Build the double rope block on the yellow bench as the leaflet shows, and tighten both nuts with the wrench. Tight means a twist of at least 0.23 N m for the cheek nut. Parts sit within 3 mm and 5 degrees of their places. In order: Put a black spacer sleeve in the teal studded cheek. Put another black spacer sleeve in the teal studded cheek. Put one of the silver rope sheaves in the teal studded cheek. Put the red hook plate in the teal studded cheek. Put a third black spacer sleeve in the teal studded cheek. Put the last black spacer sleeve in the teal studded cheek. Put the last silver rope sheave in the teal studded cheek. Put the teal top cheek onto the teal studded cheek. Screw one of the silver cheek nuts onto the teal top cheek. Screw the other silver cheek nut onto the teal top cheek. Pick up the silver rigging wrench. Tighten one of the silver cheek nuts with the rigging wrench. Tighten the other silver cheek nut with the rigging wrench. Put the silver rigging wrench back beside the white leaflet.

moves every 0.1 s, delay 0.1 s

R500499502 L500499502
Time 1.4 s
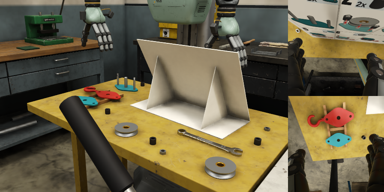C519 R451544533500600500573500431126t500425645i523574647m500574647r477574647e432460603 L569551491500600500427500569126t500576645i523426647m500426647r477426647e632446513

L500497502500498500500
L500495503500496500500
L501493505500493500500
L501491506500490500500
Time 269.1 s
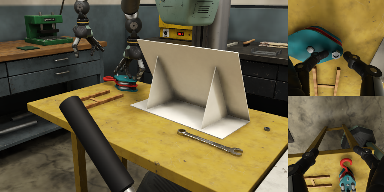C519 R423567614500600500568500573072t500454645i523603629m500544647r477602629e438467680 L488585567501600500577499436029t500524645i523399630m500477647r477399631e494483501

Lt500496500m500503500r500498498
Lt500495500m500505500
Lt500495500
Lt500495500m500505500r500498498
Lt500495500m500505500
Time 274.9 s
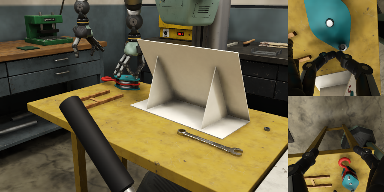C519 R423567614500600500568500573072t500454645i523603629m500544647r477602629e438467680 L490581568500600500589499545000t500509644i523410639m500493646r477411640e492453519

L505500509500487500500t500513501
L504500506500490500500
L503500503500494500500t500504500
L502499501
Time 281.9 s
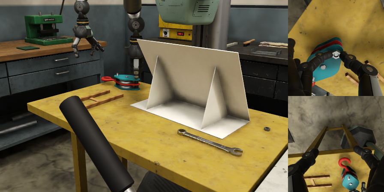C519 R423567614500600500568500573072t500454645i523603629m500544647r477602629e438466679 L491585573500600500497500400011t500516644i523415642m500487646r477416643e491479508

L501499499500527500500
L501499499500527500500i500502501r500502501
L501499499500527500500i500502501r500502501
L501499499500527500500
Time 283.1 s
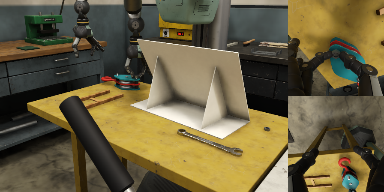C519 R423567614500600500568500573072t500454645i523603629m500544647r477602629e438465679 L492585573500600500404500473011t500515644i523421645m500486646r477421645e490471512

L501499499500524501500
L501499499500519500500
L501499499500512500500
hold
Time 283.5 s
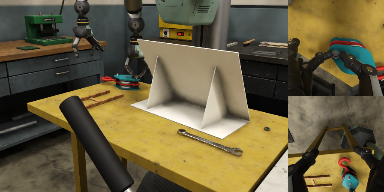C519 R423567614500600500568500573072t500454645i523603629m500544647r477602629e438466680 L492585573500600500400500506011t500515644i523421645m500486646r477421645e490468514

hold
L501499499500506500500
L501499499500514500500
L501499499500522501500
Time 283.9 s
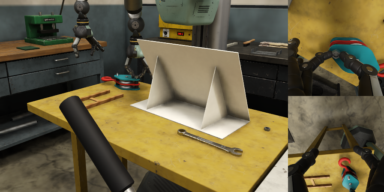C519 R423567614500600500568500573072t500454645i523603629m500544647r477602629e438466679 L492585573500600500401500515011t500515644i523421645m500486646r477421645e490468514

L501499499500528501500e499491506
L501499499500531500500
L501499498500532500500
L501499498500532501500
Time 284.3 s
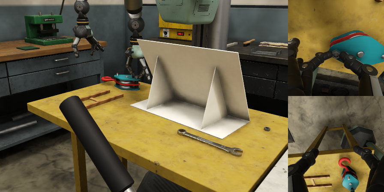C519 R423567614500600500568500573072t500454645i523603629m500544647r477602629e438465679 L492585573500600500416500554011t500516644i523421645m500486646r477421645e489464516

L501499499500532501500
L500499499500531500500e500490508
L500499499500532500500
L500499499500531501500e501504497
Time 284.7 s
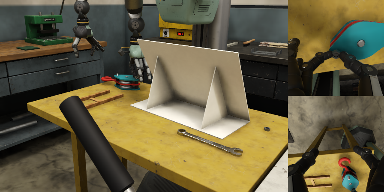C519 R423567614500600500568500573072t500454645i523603629m500544647r477602629e438465679 L492585572500600500451500587011t500516644i523421645m500486646r477421645e489461519

L500499499500532501500
L501499499500532500500
L501499500500531500500
L501499500500531500500e500502498
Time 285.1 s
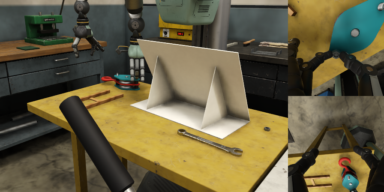C519 R423567614500600500568500573072t500454645i523603629m500544647r477602629e438466679 L492585572500600500498500600011t500516644i523421645m500486646r477421645e489461519

L501499500500531500500e500507493
L500499500500532500500
L500499500500531501500
L500499500500531501500e500500498
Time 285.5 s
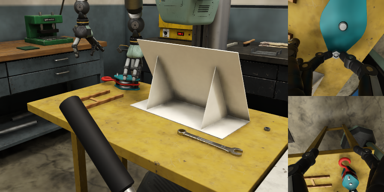C519 R423567614500600500568500573072t500454645i523603629m500544647r477602629e438466679 L492585572500600500544500590011t500516644i523421645m500486646r477421645e489461519

L500499500500532500500e500506493
L500499500500532500500
L501499500500531500500
L501499501500531500500
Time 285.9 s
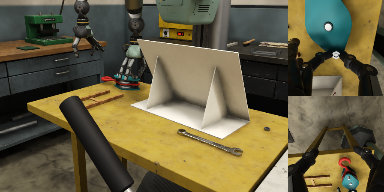C519 R423567614500600500568500573072t500454645i523603629m500544647r477602629e438466679 L491585572500600500581500559011t500516644i523421645m500487646r477421645e489461519

L501499501500530500500
L501498501501524500500
L501498501501518500500
L501499501500510500500
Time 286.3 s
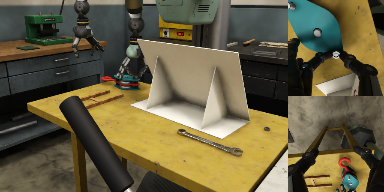C519 R423567614500600500568500573072t500454645i523603629m500544647r477602629e438466679 L491585572500600500598500522011t500516644i523421645m500487646r477421645e489459521

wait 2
Lt500491497m500514495
Lt500497499m500505498
Lt500501500m500499500
hold
Lt500501500m500499500
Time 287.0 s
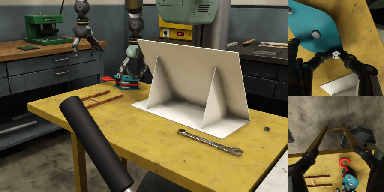C519 R423567614500600500568500573072t500454645i523603629m500544647r477602629e438466679 L491585572500600500599500516013t500517645i523421645m500486646r477421645e489458522

hold
Lt500503500m500497500
Lt500507500i500492496m500494500r500492496
Lt500507500i500486492m500494500r500486492
Lt500504500i500486492r500486492
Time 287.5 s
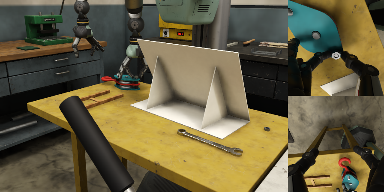C519 R423567614500600500568500573072t500454645i523603629m500544647r477602629e438466679 L491585572500600500599500517020t500520645i523420645m500482646r477420644e489458522

Li500487492r500489492
Li500489492r500492493
L502499499500498500500m500499500
L502499499500489500500r500495496
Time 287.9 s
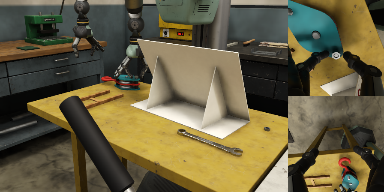C519 R423567614500600500568500573072t500454645i523603629m500544647r477602629e438466679 L491585572500600500599500517028t500524645i523403634m500478646r477406636e489458522

L501499499500477500500i500496496
L501500499500463501500r500495496
L501500500500453501500
L502500500501448500500r500496497
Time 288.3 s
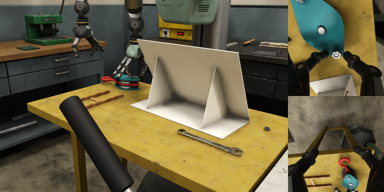C519 R423567614500600500568500573072t500454645i523603629m500544647r477602629e438466679 L491585572500600500587500549029t500524645i523400632m500478647r477403634e489461519

L502499500501447500500i500498498r500496496e501511490
L501499500500448500500r500496496
L501500500500448500500
L501500499500447500500i500497498
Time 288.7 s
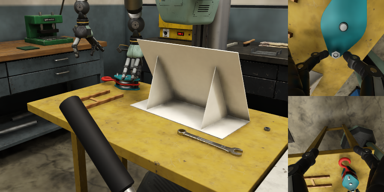C519 R423567614500600500568500573072t500454645i523603629m500544647r477602629e438466679 L492585572500600501527499596029t500524645i523402633m500478647r477400631e490466515

L502499500500448500500
L502499499500447500500i500496496
L502500500500448500500i500497497e501510495
L501500500500447500500
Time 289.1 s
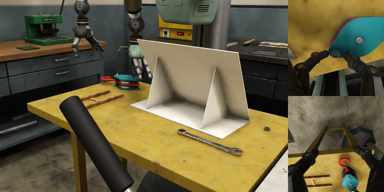C519 R423567614500600500568500573072t500454645i523603629m500544647r477602629e438466679 L492585572500600501448499586029t500524645i523400631m500478647r477398629e490472511

L500499500500447500500
L501499500500448500500
L502500500500448500500
L502500499500448500500e501510496
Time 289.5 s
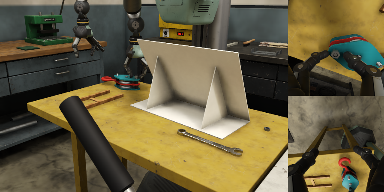C519 R423567614500600500568500573072t500454645i523603629m500544647r477602629e438466679 L492585573499600500402499522029t500524645i523398629m500478647r477398629e491477508

L501499499500448500500
L501499500500447500500
Re499500497 L502500499500447500500e500502499
L502500499500448500500e499495502
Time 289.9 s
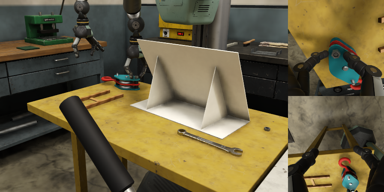C519 R423567614500600500568500573072t500454645i523603629m500544647r477602629e438466679 L491585573500600500417500445029t500524645i523398629m500478647r477398629e492482506

L501499500500448500500
L501499501500448500500e501506498
L501499500500447500500e499496502
L502500499500447500500
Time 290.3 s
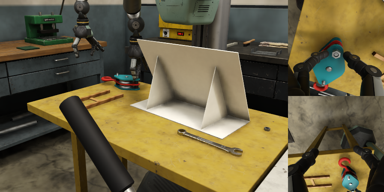C519 R423567614500600500568500573072t500454645i523603629m500544647r477602629e438465679 L491585573500600500482500402029t500524645i523398629m500478646r477398629e492483506

L502499500500450500500e501506497
L502499500500459500500e501500498
Re499499498 L502499499500470500500e499491502
L501500499500484500500
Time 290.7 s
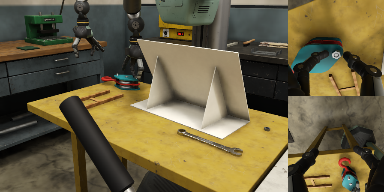C519 R423567614500600500568500573072t500454645i523603629m500544647r477602629e438465679 L491585573500600500552499415029t500524645i523398629m500478646r477398629e492483507

L502500500
hold
hold
L501500499500499501500
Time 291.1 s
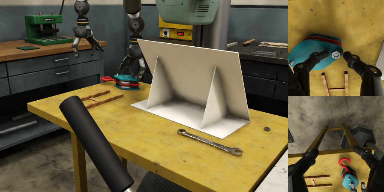C519 R423567614500600500568500573072t500454645i523603629m500544647r477602629e438466679 L491585573501600500564499423029t500524645i523398629m500478646r477398629e491481507

L501501499500498501500t500498500m500501500
Lt500495500m500505500
hold
Lt500495500
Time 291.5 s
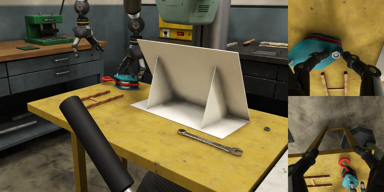C519 R423567614500600500568500573072t500454645i523603629m500544647r477602629e438466679 L491585572500600500565500424024t500522645i523398629m500480646r477398629e491481507

Lt500495500m500504500
Lt500495500m500504500
Lt500495500m500504500
Lt500501500m500504500
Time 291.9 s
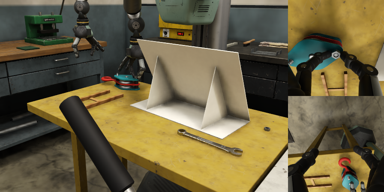C519 R423567614500600500568500573072t500454645i523603629m500544647r477602629e438466679 L491585572500600500565500424015t500517645i523398629m500484646r477398629e491481507

Lt500498499m500503499
L501500500t500493497i500503503m500510496r500503503
Lt500488495i500506505m500516493r500505505
Lt500487494m500518492r500506505
Lt500487495i500506505r500506505
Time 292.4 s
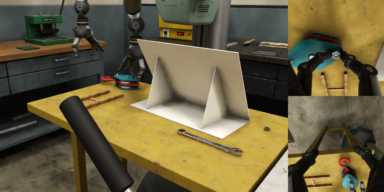C519 R423567614500600500568500573072t500454645i523603629m500544647r477602629e438466679 L491586572500600500565500424012t500516644i523401632m500486646r477400632e491481507

L501499500500501500500i500506505r500506505
L501499500500508500500i500507505r500507505e499495501
L501499500500516500500i500507505
L501499500500525500500r500505503
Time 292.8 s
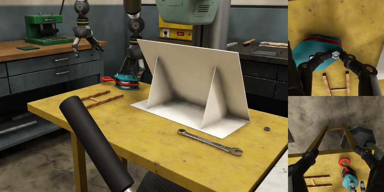C519 R423567614500600500568500573072t500454645i523603629m500544647r477602629e438466679 L491585572500600500558500419011t500515644i523409638m500486646r477408638e491480507

L501499500500532500500i500505503r500505503
L501499500500535500500r500506503
L501499500500536500500e499490503
L501499500500536500500t500488495i500503502r500505503
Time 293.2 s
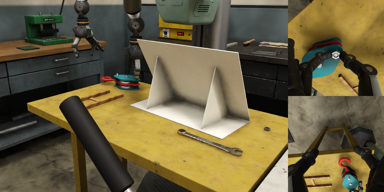C519 R423567614500600500568500573072t500454645i523603629m500544647r477602629e438466679 L491586573500600500513500401011t500515644i523414642m500486646r477415642e491478509

L501499500500536500500i500503502r500505502
L501499500500536500500
L501499499500536500500i500501500r500503501e499490504
L501499500500536500500i500499499r500502501
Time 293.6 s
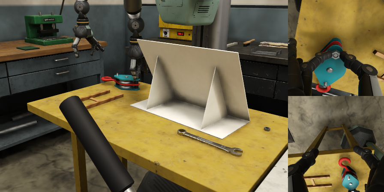C519 R423567614500600500568500573072t500454645i523603629m500544647r477602629e438466680 L491586572500600499459499409013t500516645i523417643m500486646r477421644e490474510

L500500501501536501500
L499499503501536501500i500502501
L499499503501536500500e499490506
L499499503501536500500t500488495
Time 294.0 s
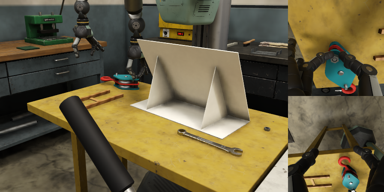C519 R423567614500600500568500573072t500454645i523603629m500544647r477602629e438466679 L492586572500600499418499443005t500513644i523417643m500491644r477422645e490470512

L500499501500536500500t500492497m500511496
L500499501500535500500t500494498i500501500
L500499501501535500500
L501499502501535501500t500494498i500501500m500510496e500490506
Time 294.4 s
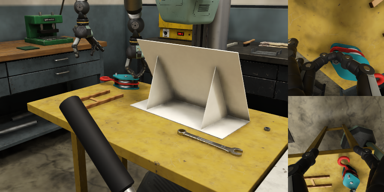C519 R423567614500600500568500573072t500454645i523603629m500544647r477602629e438465679 L492586572500600499400500495000t500507642i523419644m500496643r477422645e489466515

L501499502500536501500t500493498i500503501
L502499502500536500500
L502499502500536500500t500505503i500477485m500494504r500475484
L503499501500536500500t500502503m500498504e501498501
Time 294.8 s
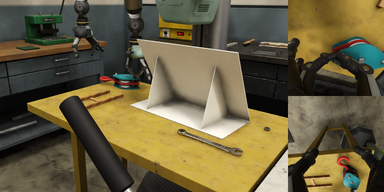C519 R423567614500600500568500573072t500454645i523603629m500544647r477602629e438465679 L491585572499600500412499548000t500507642i523421645m500497643r477422645e489462518

L503500501500536500500t500500502m500499503e500504496
L503500501500536500500m500502501
L503500501500535499500t500498500m500505498r500498498
L503500501500536499500t500494497i500502501m500513494r500502502e500504496
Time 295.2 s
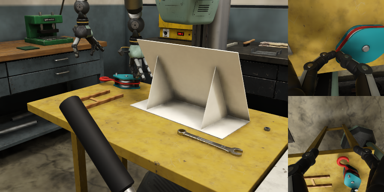C519 R423567614500600500568500573072t500454645i523603629m500544647r477602629e438465679 L491585572499600500450500587000t500507644i523398630m500494647r477398630e489461519

L503499502501536500500t500490495i500506505m500520489r500506505
L503500501501536500500t500490495i500506505m500520489r500506505
L502500501500536500500i500506505r500506505e500497504
L501500501500536500500i500506505r500506505e500505497
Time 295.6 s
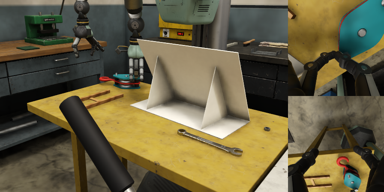C519 R423567614500600500568500573072t500454645i523603629m500544647r477602629e438465679 L492585572500600501503499600000t500504643i523403634m500495647r477403634e489461519

L501500500500536500500i500507505r500506505
L502500500500535500500i500507505r500506504
L502500500500536500500i500504503e500503499
L502500500500535500500i500504502r500502501e500508494
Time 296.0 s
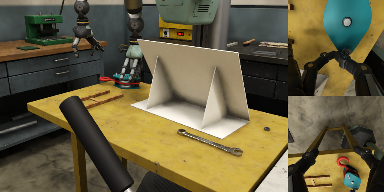C519 R423567614500600500568500573072t500454645i523603629m500544647r477602629e438465679 L491585572500600500555500583000t500504643i523410639m500495647r477411640e489460519

L502500499500536501500i500502501
L502499499500536501500i500501500
L502499500500535500500i500503502
L501499499500528500500i500504502
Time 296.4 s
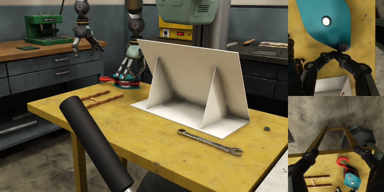C519 R423567614500600500568500573072t500454645i523603629m500544647r477602629e438466679 L491585572500600501591500542000t500505643i523413641m500495647r477416643e489460519

L501500499500519500500i500504502
L501500499500511500500i500502501
Li500503501
Li500503501
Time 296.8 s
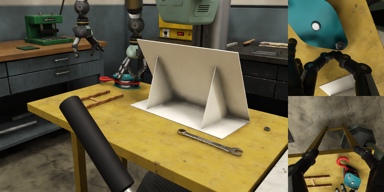C519 R423567614500600500568500573072t500454645i523603629m500544647r477602629e438466679 L491586572500600500598500518000t500505643i523417643m500495647r477416643e489459521

hold
Li500503501
R503500499499499499500 L501497500
R504501497497498497500 L501495500
R505503496496498496500 L501494500
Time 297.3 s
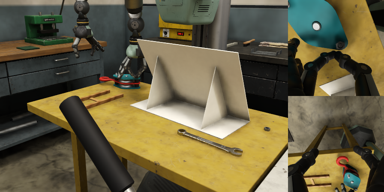C519 R424568614501600499567500574072t500454645i523603629m500544647r477602629e438466680 L491585572500600501598500518000t500505643i523422645m500495647r477416643e490458521

R507505495495496494500 L502493500
R509506494493495492500 L502492500
R509507493492494491500 L502492499499499500500
R509508492492494490500 L501492498499495500500
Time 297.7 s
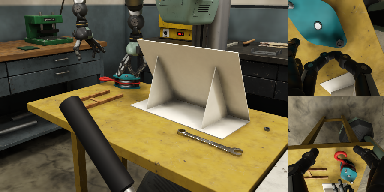C519 R426570611512599490563500578072t500454645i523603629m500544647r477602629e439468682 L491582572500600500598500518000t500505643i523422645m500495647r477416643e490456520

R509508492492494490500 L499492497500491500500
R510508492493494490500 L498495495501488500500
R510508491493494489500 L499497493500486500500
R509508491493494489500 L500499492500485500500
